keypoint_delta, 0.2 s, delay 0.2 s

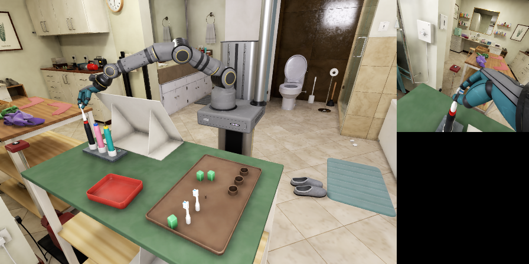R -537 277 888, -31 84 -44, -88 -7 47, 1, tips 16 29 104, 15 48 105, 6 37 53. Base. Camera 507, -2 43 90, 100 4 0

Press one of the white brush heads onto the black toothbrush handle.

R500513500497500503505500498t499518493i501483492m500500501 B500500500
